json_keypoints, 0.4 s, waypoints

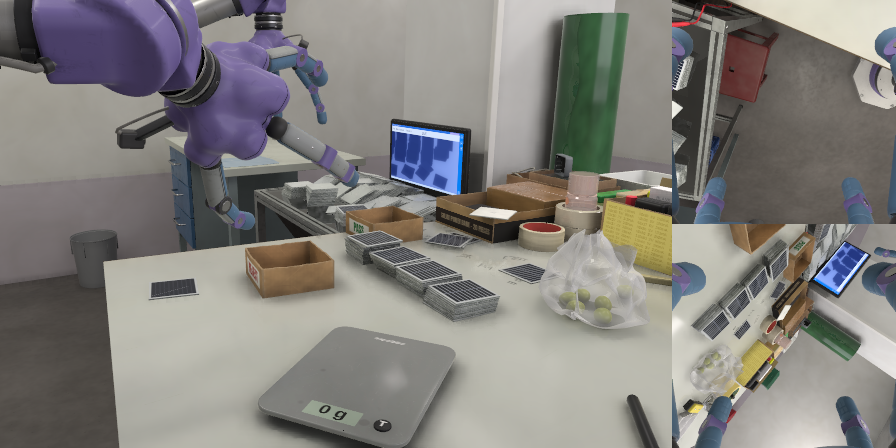R 633 -476 269, 61 65 -46, 52 11 85, 178, tips 0 -99 179, 99 0 179, 0 99 179, -99 0 179. L 753 81 260, 0 0 -100, -36 -93 0, 195, tips 0 110 179, 110 0 179, 0 -110 179, -110 0 179. Camera 464 -1159 361, 32 91 -26, 94 -33 0
{"right": {"points": [559.9, -554.1, 323.8, 581.1, -487.5, 184.8, 684.1, -464.9, 352.3], "thumb": [0.0, -98.7, 179.1], "index": [98.7, -0.1, 179.3], "middle": [0.0, 98.7, 179.3], "ring": [-98.7, -0.1, 179.3]}, "left": {"points": [752.4, 81.1, 379.7, 714.4, -19.3, 259.4, 790.9, 182.1, 260.0], "thumb": [0.0, 109.8, 178.8], "index": [109.9, 0.0, 178.8], "middle": [0.0, -109.8, 178.8], "ring": [-109.9, 0.0, 178.8]}}

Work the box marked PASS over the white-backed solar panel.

{"right": {"points": [595.3, -523.0, 274.6, 659.2, -423.8, 185.3, 726.9, -486.6, 331.7], "thumb": [0.0, -89.3, 179.3], "index": [81.6, -0.1, 179.3], "middle": [0.0, 81.6, 179.3], "ring": [-81.6, -0.1, 179.3]}, "left": {"points": [760.3, 163.3, 379.7, 722.4, 62.7, 259.6, 798.5, 264.2, 259.9]}}
